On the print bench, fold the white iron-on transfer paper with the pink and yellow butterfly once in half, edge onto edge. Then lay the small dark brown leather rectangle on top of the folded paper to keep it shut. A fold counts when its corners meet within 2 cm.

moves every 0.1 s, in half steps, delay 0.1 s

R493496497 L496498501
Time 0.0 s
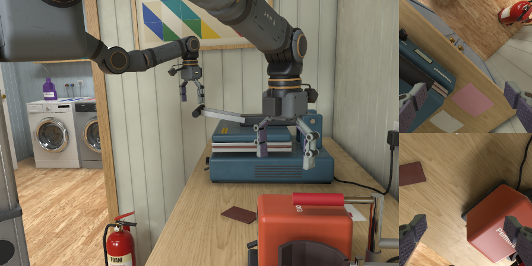C512 R540552411500600500559500419106e486464359 L492540588500600500441500581106e427495541

R503492506500504500500 L492498503
R517486522500512500500 L489498510
R530482538500518500500 L484498516
R538478551500522498500 L481498521
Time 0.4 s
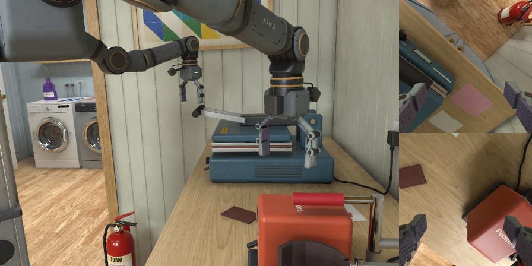C512 R542551413500600500556500417106e484470359 L492540588500600500441500581106e426495541

R548476566500528498500 L478498528
R560470580500534498500 L473500534
R570466591500538500500 L471500537
R573464597498540500500 L469498539
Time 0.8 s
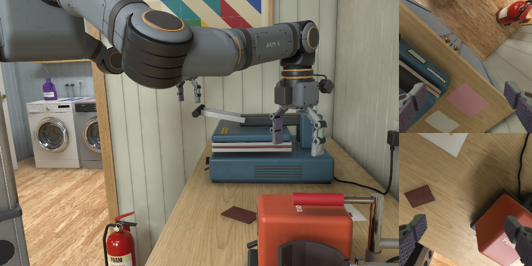C512 R551547422500600501543501410106e484494372 L489539593500600500441500581106e425494543

R575464598498540500500 L469498537
R573462598498540498500 L469498537
R575462596500540498500 L467498537
R574462594499540496500 L467498537
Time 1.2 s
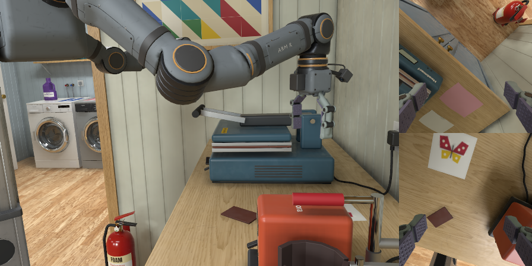C512 R563542438499600500522501402106e492504398 L484540599500600500441500581106e422494546

R574462594500540498500 L467496537
R572464591498538498500 L469498535
R552472567500528498500 L477498526
hold
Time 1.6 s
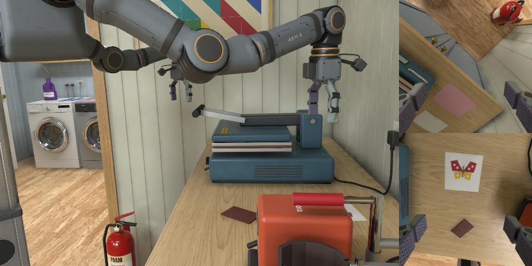C512 R575537452498600500500500400106e500497420 L480540605500600500441500581106e420493550

R508490511499506496500
hold
hold
hold
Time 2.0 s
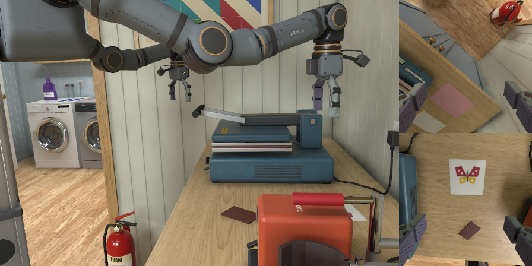C512 R578535455500600500496500400106e503492426 L479540606500600500441500581106e419492551

hold
hold
R494496501 L494498499
hold
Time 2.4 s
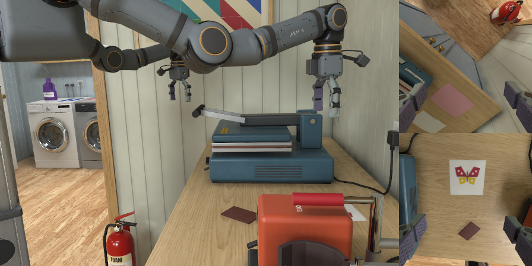C512 R578536456500600500496500400106e503492426 L479540606500600500441500581106e419492551

L493496497
hold
hold
hold
hold
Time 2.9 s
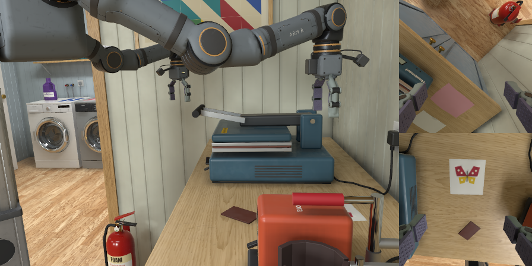C512 R577535455500600500496500400106e502493426 L479539606500600500441500581106e419493551

R496504499 L496504499
R496512499e503510506 L496514499e504508501
R496528499e503526506 L496528499e504524501
R496542501e503542506 L496542499e504540501
R498554500e503550506 L498554498e504548501
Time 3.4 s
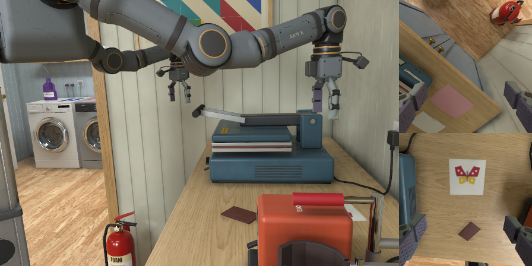C512 R577537455500600500496500400106e502495426 L479542606500600500441500581106e419494551

R498564500e501554506 L498564500e504552501
R498566498e501556506 L498566498e504554501
R496566499e501556506 L498566498e504554501
R496560499e501556506 L495560497e504554501
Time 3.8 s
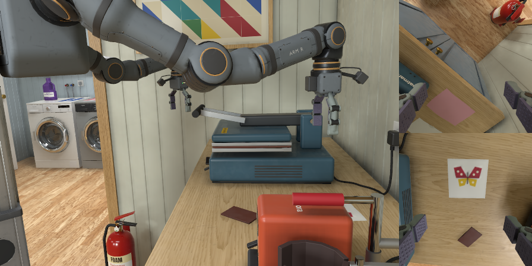C512 R578547456500600500496500400106e502504426 L479551606500600500441500581106e419503551

R496558499e503554506 L496558499e504552501
R498556498e503554506 L496556499e504552501
R498556498e503554506 L496556499e504552501
R498556498e503554506 L498558498e504552501
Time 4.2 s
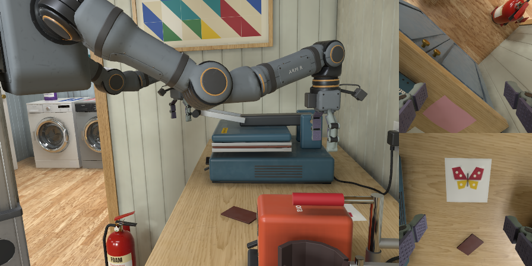C512 R577557456500600500496500400106e502513426 L479561606500600500441500581106e419513551

R498556498e503554506 L498558498e504552501
R496556499e503554506 L498556498e504552501
R496554499e503554506 L498554498e504552501
R496554499e503554506 L496554499e504552501
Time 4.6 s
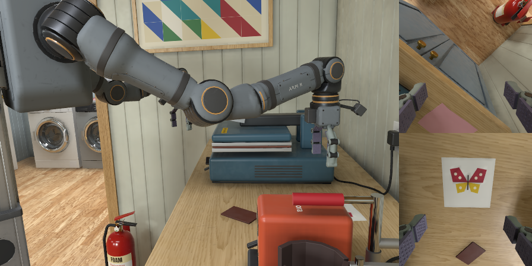C512 R578567455500600500496500400106e502523426 L479571606500600500441500581106e419522551

R496554499e503554506 L496554499e504552501
R498556498e503554506 L496556499e504552501
R498556500e503554506 L498556498e504552501
R498554500e503554506 L498554498e504552501
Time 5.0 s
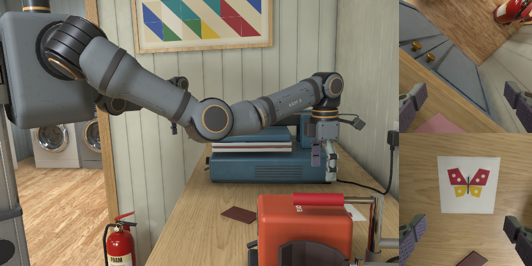C512 R577576455500600500496500400106e502532426 L479580606500600500441500581106e419532551

R498546500e503552506 L498546498e504552501
R496534499e503544506 L498536498e505542503
R496520499 L496522499
hold
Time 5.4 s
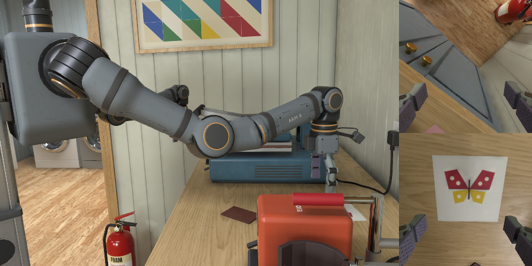C512 R578584456500600500496500400106e503541426 L479588606500600500441500581106e419541551

hold
hold
hold
hold
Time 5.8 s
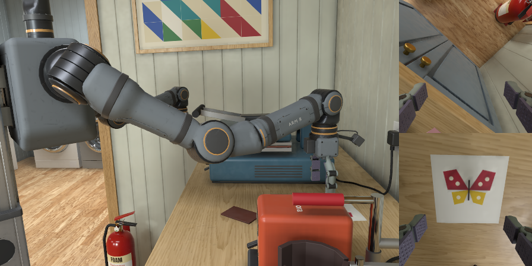C512 R577585455500600500496500400106e503543426 L479589606500600500441500581106e419543551

hold
R506516497
R513532494
R521548493 L498498498
R525552490
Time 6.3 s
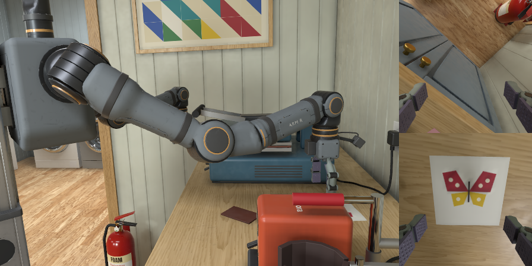C512 R578587455500600500496500400106e503542426 L479589606500600500441500581106e419543551

R525554492
R523550491
R515536494
hold
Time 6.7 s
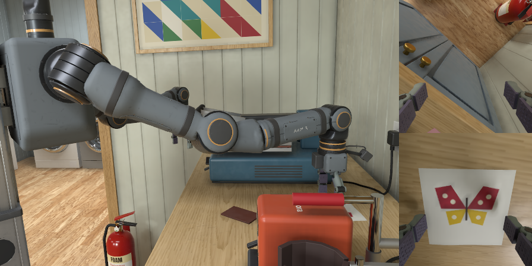C512 R583596454499600500496500400106e505537429 L479589606500600500441500581106e419543551

hold
hold
hold
hold
hold
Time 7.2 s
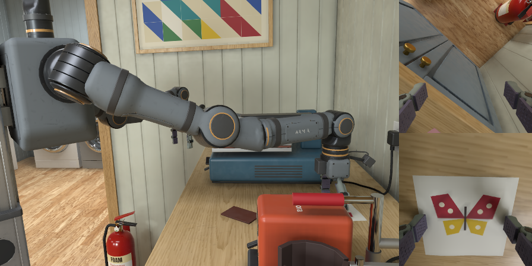C512 R584599454500600500496500400106e506535430 L479590606500600500441500581106e419543551

hold
R493496497
hold
hold
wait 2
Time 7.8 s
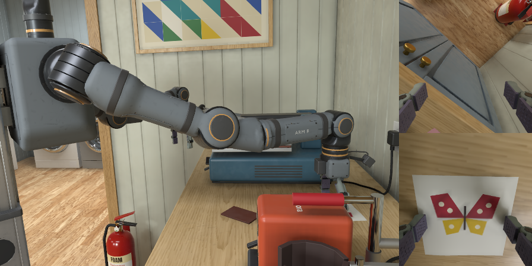C512 R584599453500600500496500400106e506536430 L479589606500600500441500581106e419543551

R496500499
R496504499
R496506499
R494506499
R496504499
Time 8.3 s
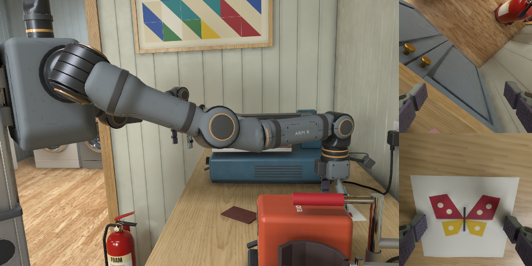C512 R584600453500600500496500400106e506535430 L479589606500600500441500581106e419543551

hold
R496502499500498500490
R496502499500498500490
R494502499500500500490
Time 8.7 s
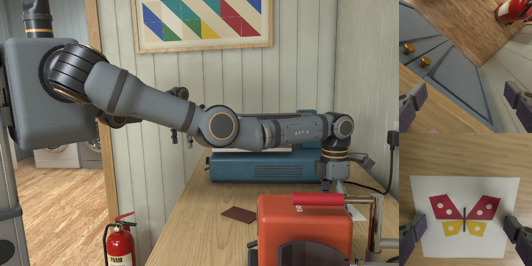C512 R584600453500600500496500400106e506535430 L478589606500600500441500581106e419542551

R494502499500500500490
R494508499500500500490
R496510499
R496510499500500502494
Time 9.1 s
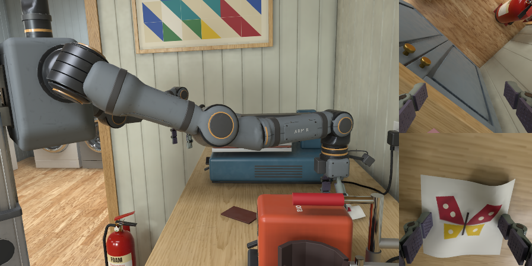C512 R584598454501600500497500400092e506535430 L478589606500600500441500581106e419542551

R495508497
R493508497500500502490
R493506497500500500490
R493508497500500500490
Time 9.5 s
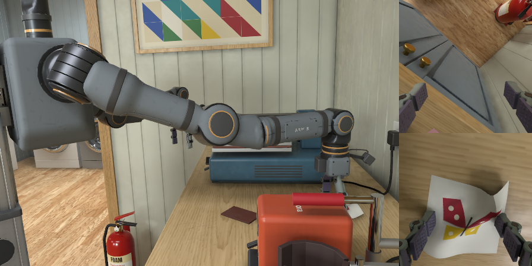C512 R584597454500600500497500400082e506534430 L478589606500600500441500581106e419542551

R495510497500502500490
R493508497500502502490
hold
R496508499
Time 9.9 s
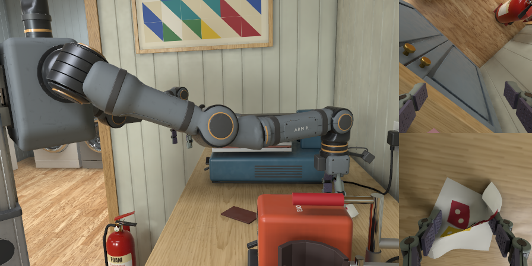C512 R584596454501600500496500400070e506535430 L478589606500600500441500581106e419542551

R496506499500500500490
R494506499500500500490
R494506499500500500490
R493506497500500502490
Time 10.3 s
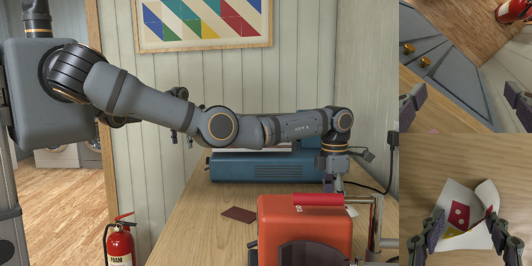C512 R584596454501600500496500400061e506535430 L478589606500600500441500581106e419542551

R493506497500500502490
R495508497500500502490
R494506499
hold
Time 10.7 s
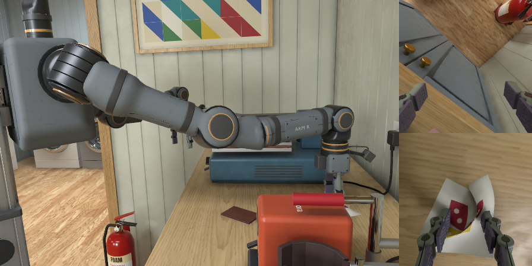C512 R584595453500600500496500400045e506535429 L478589606500600500441500581106e419542551

R494504501
hold
hold
R496494499500500500513
R496488499500500500528
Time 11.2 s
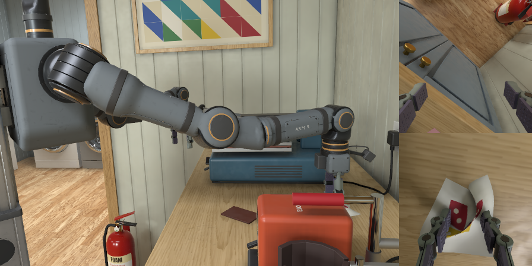C512 R584595453500600500496500400044e506535429 L479589606500600500441500581106e419542551

R496484499
R496482499
R494486499
hold
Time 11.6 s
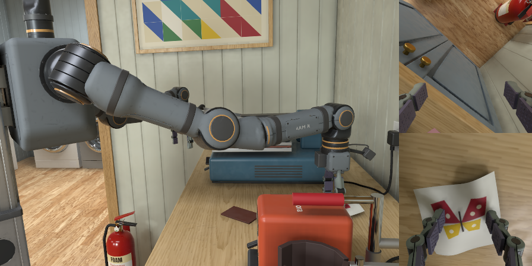C512 R584594454500600500496500400069e506536429 L479590606500600500441500581106e419542551

hold
hold
R498484498502500500494
R498470498502498500472
R501466494500490500500
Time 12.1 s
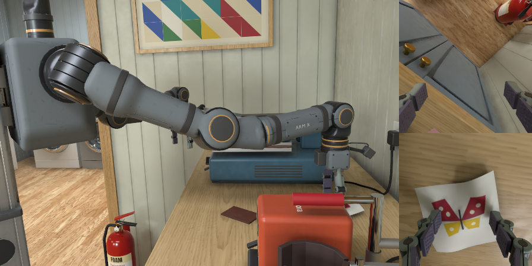C512 R584593454500600500496500400072e506536429 L479590606500600500441500581106e419542551

R506474489500482500460
R512484486500474500466
R514492484500472500460
R514498484500472500500
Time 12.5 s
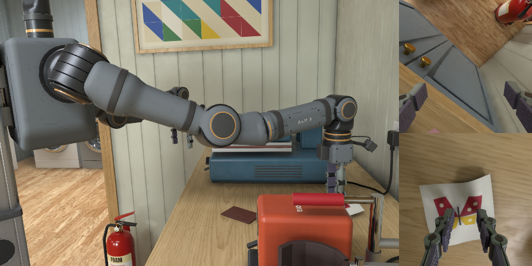C512 R585589452500600500504500400027e507534429 L479589606500600500441500581106e419543551

R512504486500474500500
R506512489500480498500
R501522494
R495528497500496498500
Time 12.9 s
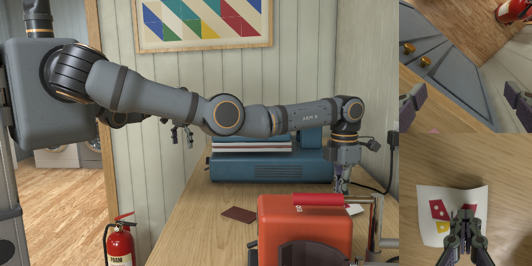C512 R588589450499600500518501402000e509528430 L479589606500600500441500581106e419543551

R496528499
R496522499
R494516499
R494510499
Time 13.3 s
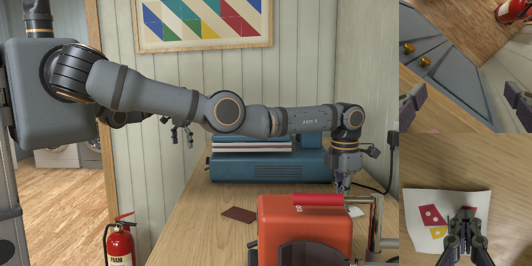C512 R589594450500600500520500402000e510527430 L479590606500600500441500581106e419543551

hold
hold
hold
hold
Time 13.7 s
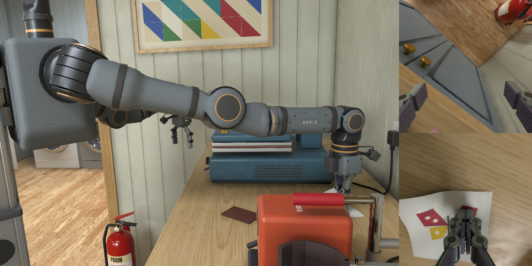C512 R589596450500600500520500402000e510525431 L479589606500600500441500581106e419543551

hold
R492486499
R492474499500500500508
R490464499
R486462502500500500528
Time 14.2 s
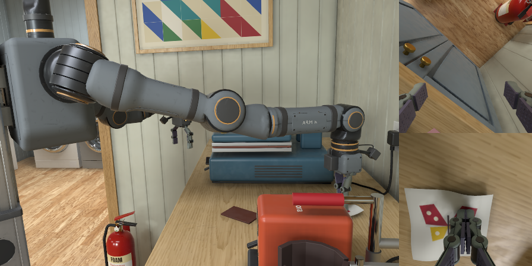C512 R589594450500600500520500402000e510526430 L479590606500600500441500581106e419542551

R477470505
R469476511500500500536
R466482513
R462484516500500500529
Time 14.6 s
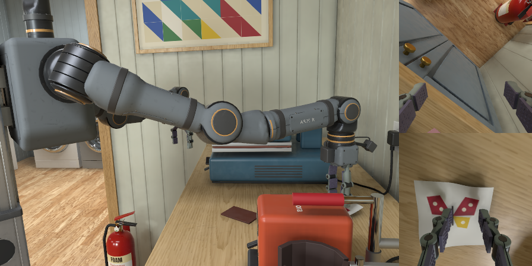C512 R586589451500600500520500402048e507533428 L479590606500600500441500581106e419543551

R462486516
R464488513
R473490510
hold
